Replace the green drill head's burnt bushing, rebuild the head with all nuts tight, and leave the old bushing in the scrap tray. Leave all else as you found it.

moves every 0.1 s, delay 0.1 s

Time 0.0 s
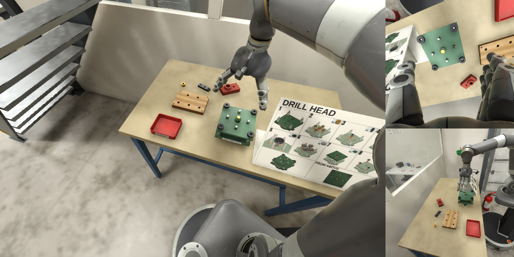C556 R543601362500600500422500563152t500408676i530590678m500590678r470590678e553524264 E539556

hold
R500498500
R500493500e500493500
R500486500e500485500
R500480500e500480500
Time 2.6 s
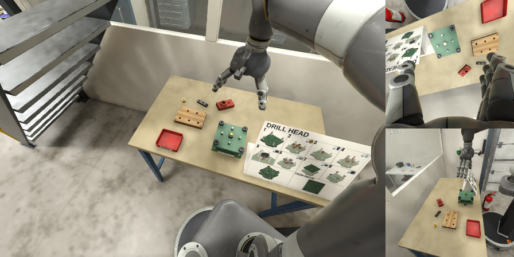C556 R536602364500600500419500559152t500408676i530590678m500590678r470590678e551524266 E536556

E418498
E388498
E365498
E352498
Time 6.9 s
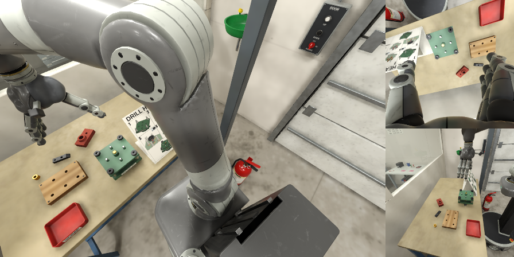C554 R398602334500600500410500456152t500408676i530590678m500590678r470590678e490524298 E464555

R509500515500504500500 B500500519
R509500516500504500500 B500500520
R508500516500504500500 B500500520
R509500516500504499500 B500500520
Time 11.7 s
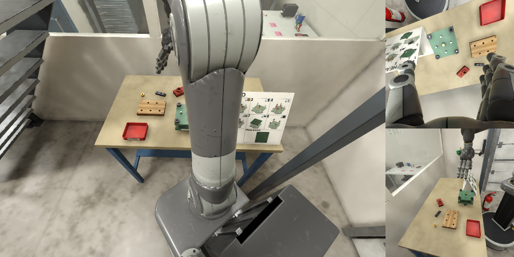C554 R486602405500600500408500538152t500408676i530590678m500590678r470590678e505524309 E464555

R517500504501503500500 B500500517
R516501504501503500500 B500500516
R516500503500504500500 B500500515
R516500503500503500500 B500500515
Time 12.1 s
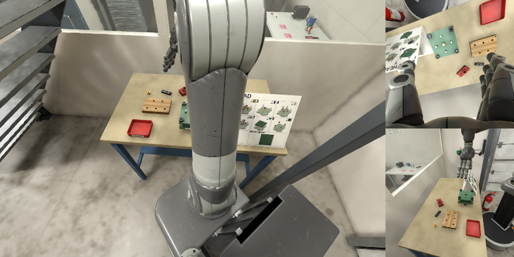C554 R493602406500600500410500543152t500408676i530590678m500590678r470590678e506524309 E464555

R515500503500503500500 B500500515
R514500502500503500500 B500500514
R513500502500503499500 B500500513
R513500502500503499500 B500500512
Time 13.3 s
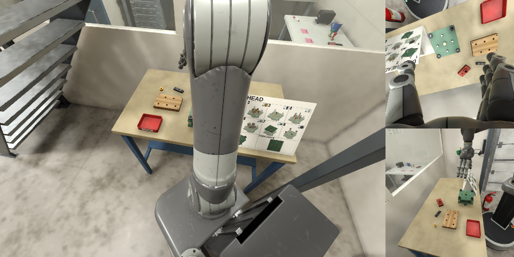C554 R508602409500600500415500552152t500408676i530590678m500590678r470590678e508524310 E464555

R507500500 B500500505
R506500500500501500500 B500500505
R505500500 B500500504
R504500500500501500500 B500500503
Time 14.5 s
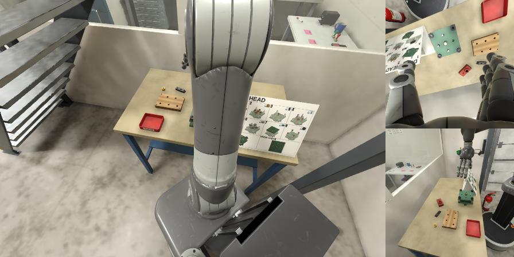C554 R511602408500600500416500554152t500408676i530590678m500590678r470590678e509524309 E464555

R495500494500498500500 B506500486
R493500493500498500500 B508500483
R492500492500497500500 B508500481
R491500492500497500500 B509500480
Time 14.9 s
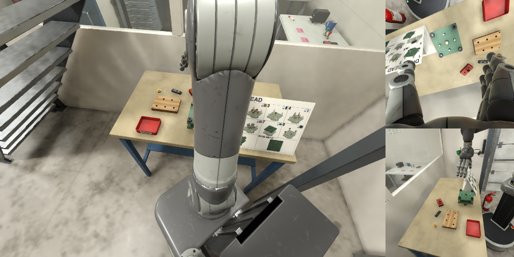C554 R508602405500600500414500551152t500408676i530590678m500590678r470590678e509523306 E464555

R489499490500497500500 B509500479
R487500490500496500500 B510500478
R487500490499496500500 B510500477
R487500490499496500500 B510500477
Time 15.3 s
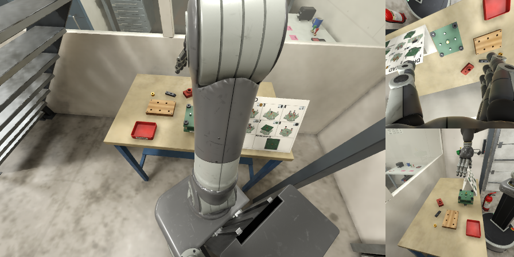C554 R502602400500600500411500545152t500408676i530590678m500590678r470590678e509522302 E464555

R486500489500496500500 B509500478
R486499489500496500500 B509500479
R486500489500496500500 B509500480
R487500490500496501500 B509500481
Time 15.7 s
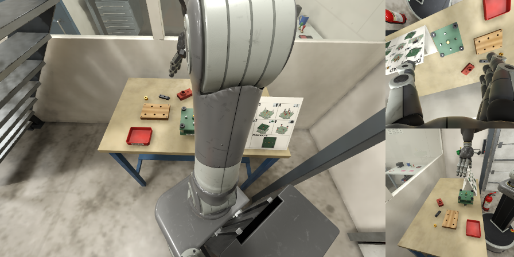C554 R497602396500600500408500540152t500408676i530590678m500590678r470590678e509522299 E464555

R488500491500496501500 B508500483
R489500491500496500500 B506500485
R489499493500496500500 B505500488
R490499494499497500500 B504500491
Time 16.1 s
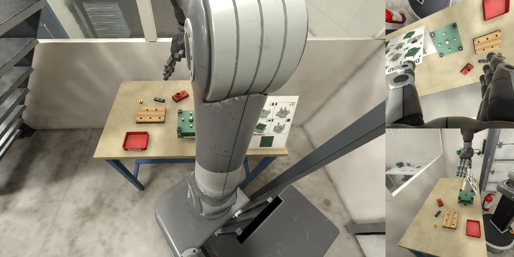C554 R491602392500600500406500534152t500408676i530590678m500590678r470590678e510521295 E464555

R491500495499498500500 B503500493
R493501497500498500500
R495500497
R496500498500499500500
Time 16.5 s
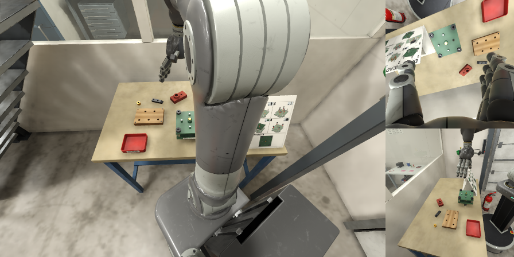C554 R488602390500600500405500532152t500408676i530590678m500590678r470590678e510521295 E464555

R496500499
hold
hold
hold
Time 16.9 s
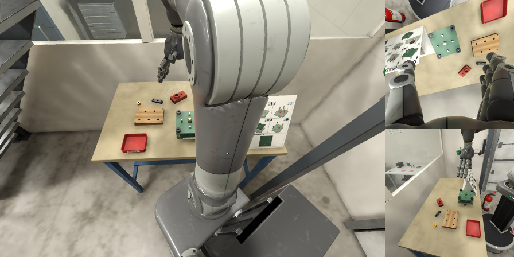C554 R487602390500600500405500531152t500408676i530590678m500590678r470590678e510521295 E464555

R506502501500503499500t500506500i500494500m500494500r500494500
R512504502499507498500t500512500i500488500m500488500r500488500
R518506503498511497500i500489500m500489500r500489500
R522507505498513496500t500510499i500490499m500490499r500490499
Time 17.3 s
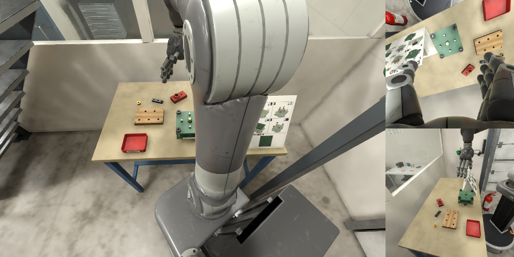C554 R492603391503600498409503540139t500418677i530579679m500579679r470579679e509521296 E464555

R524507505498514495500t500508499i500489499m500489499r500489499
R524507504497514495500t500507500i500489500m500489500r500489500
R524508504497514495500t500506500i500488500m500488500r500488500
R525508505497514496500t500507500i500487500m500487500r500487500
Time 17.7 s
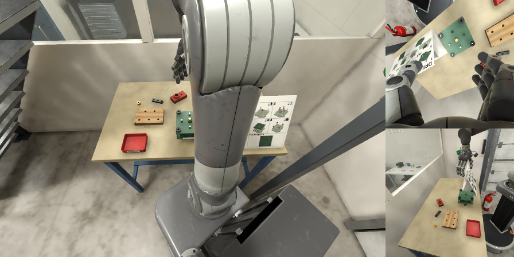C554 R503607393509599493420511559118t500426676i530567678m500567678r470567678e509522301 E464555

R525508505497514496500t500507500i500488500m500488500r500488500
R525507505497514496500t500508499i500488500m500488500r500488500
R524508505496514496500t500509499i500488500m500488500r500488500
R524508505496514496500t500510500i500488500m500488500r500488500
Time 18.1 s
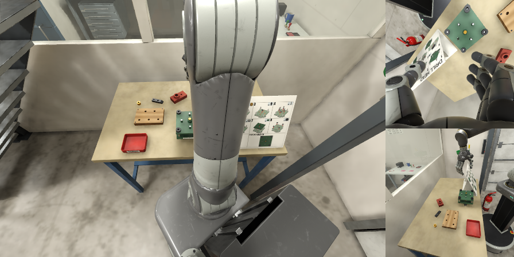C554 R515611395513598484438520576092t500435676i530550678m500550678r470550678e508524308 E464555

R525508505496514497500t500511500i500488500m500488500r500488500
R525508505496514497500t500511500i500488500m500488500r500488500
R525508505496514497500t500511500i500488500m500488500r500488500
R524508505496514497500t500511500i500489500m500489500r500489500
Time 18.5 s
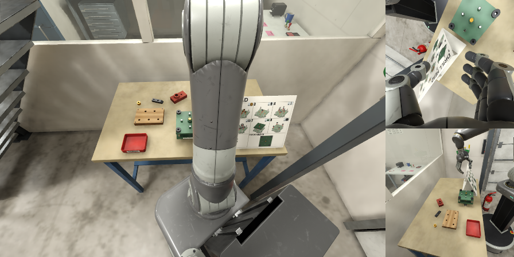C554 R525614397513596477454527585069t500446676i530538678m500538678r470538678e508526317 E464555

R525508505495514498500t500512500i500495500m500495500r500495500
R525508505495514498500t500512500i500496500m500496500r500496500
R526508505495514498500t500512500
R525508505495514499500t500512500
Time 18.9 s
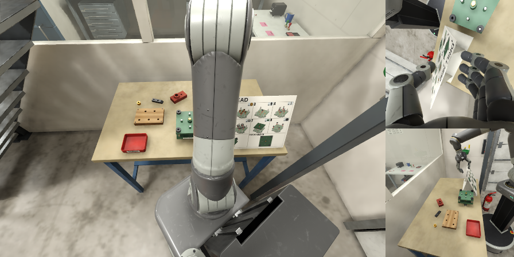C554 R537617399508593465477536591048t500460676i530531678m500531678r470531678e509531328 E464555

R525508505495514499500t500502500i500497500m500497500r500497500
R524508505496513499500t500503500i500499500m500499500r500499500
R520506504496511499500t500503499i500499500m500499500r500499500
R515504502497508499500t500508498i500497499m500497499r500497499
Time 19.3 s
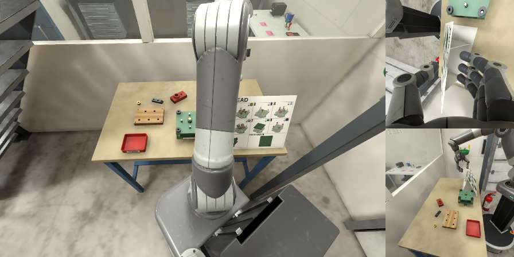C554 R546620401503591459493541591043t500464676i530530678m500530678r470530678e513537338 E464555

R507503501499504500500t500502500i500500499m500500499r500500499
Rt500504499i500498499m500498499r500498499
R500500499500500500500t500500501i500502501m500502501r500502501
Ri500502501
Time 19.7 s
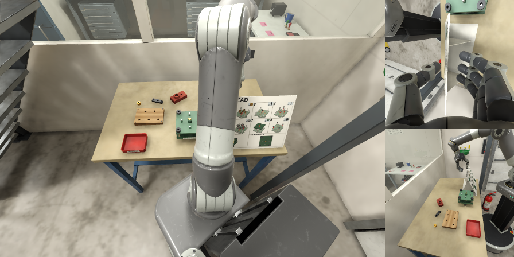C554 R548621401501591458497542591038t500468675i530529678m500529678r470529678e514538340 E464555

Rt500502501i500498501m500498501r500498501
R500504498t500504500i500495500m500495500r500495500
R501508495t500505500
R502512493t500502500i500499500m500499500r500499500
R502515491t500504499i500499499m500498499r500498499
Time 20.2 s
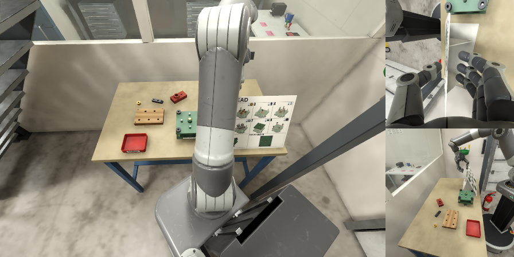C554 R548623400501591458497542591031t500471676i530526678m500526678r470526678e514538339 E464555

R501516490t500503500i500498500m500498500r500498500
R500515490t500504499
R500515491t500507498i500496499m500497499r500497499
R500514492t500502500i500498500m500498500r500498500
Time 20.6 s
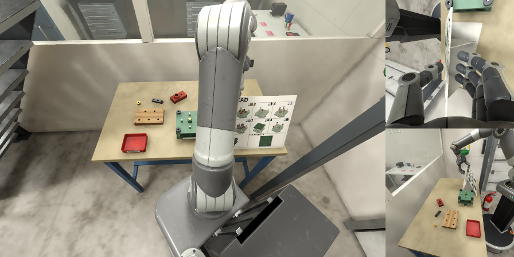C554 R549631396501591458497542590026t500474675i530524678m500524678r470524678e513537338 E464555

R500511493t500503501i500496500m500496500r500496500
R500508495i500497501
R500504497t500503501i500496501m500496501r500496501
R500501499500501500500t500504500i500496500m500496500r500496500
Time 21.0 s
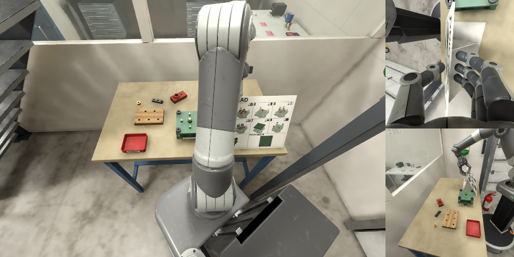C554 R549635393502591458497542591019t500478676i530520678m500520678r470520678e513536337 E464555

R500500500t500505500i500495500m500495500r500495500
Rt500505500i500494500m500495500r500495500
Rt500505500i500495500m500495500r500495500
R500500500500499500500t500505500i500495500m500495500r500495500
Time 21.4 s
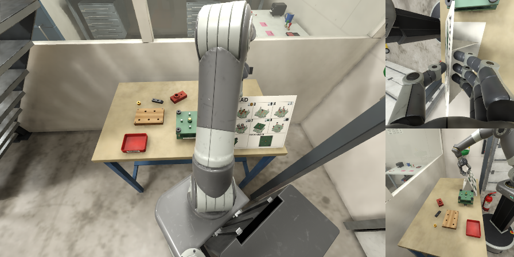C554 R549635393501591458497542591009t500483676i530515678m500515678r470515678e513536337 E464555

Rt500505500i500494500m500495500r500495500
Rt500501500i500495500m500495500r500495500
Rt500499500i500495500m500495500r500495500
Rt500504498i500499499m500499499r500499499
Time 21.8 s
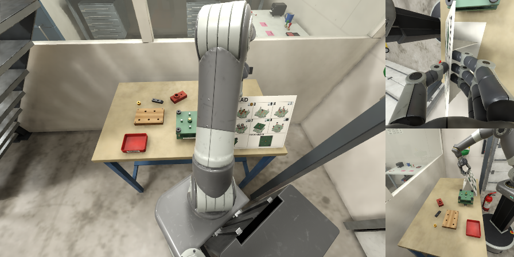C554 R549635393502591458497542591001t500485676i530509679m500509678r470509678e513536337 E464555

Rt500509496i500498498m500498498r500498498
Rt500513495i500496498m500497498r500497498
R501500500i500495498m500496498r500496498
R505500501
R510500501m500495498r500495498
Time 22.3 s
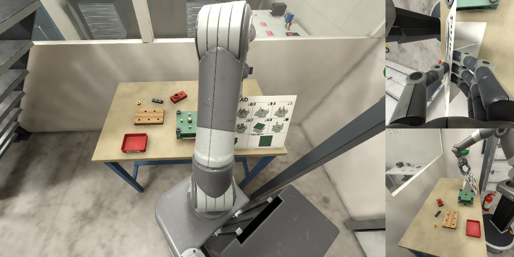C554 R549635393501591458496542591000t500488675i530509678m500509678r470509678e514537337 E464555

R515500500i500494497
R518500500
R519500500
R520500500
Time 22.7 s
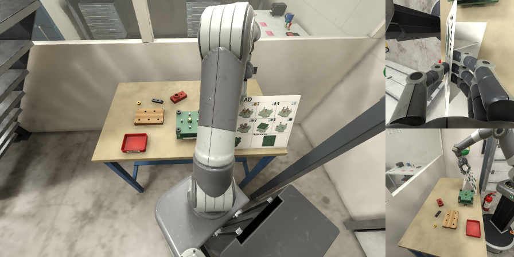C554 R556635393501591458497542590000t500488675i530509678m500509677r470509677e516538339 E464555

R520500500
R518500500
R515500501
R511500501t500507497i500495498m500496498r500496498
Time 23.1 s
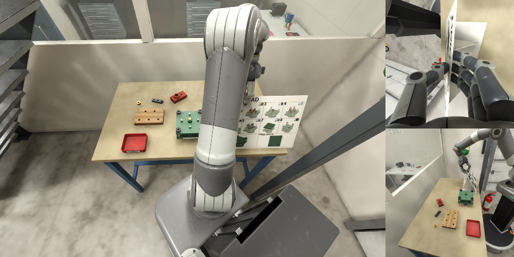C554 R565635394501591458497542590000t500488675i530510678m500509678r470509677e519540341 E464555

R506500500t500502499i500498499m500499499r500499499
Rt500499500i500501500m500501500r500501500
Rt500498500i500502500m500502500r500502500
Rt500497500i500503500m500503500r500503500
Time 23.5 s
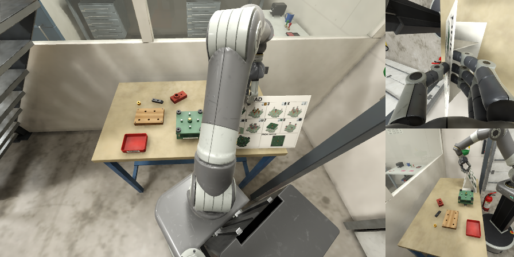C554 R566635394501591458497542591002t500486675i530511678m500511678r470511677e520540342 E464555

R500500500t500496500i500504500m500504500r500505500
Rt500487500i500513500m500513500r500513500
Ri500513500m500513500r500513500
hold
hold
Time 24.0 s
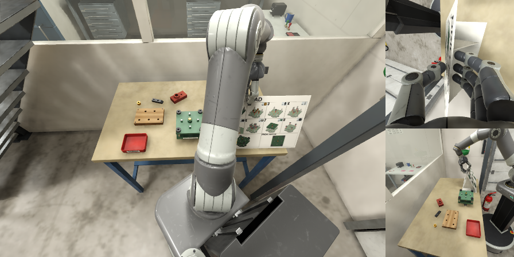C554 R566635394502591458497542591026t500475676i530524678m500524677r470524677e520540342 E464555

R500493504t500497500
R500485508
R499479512
R499476514
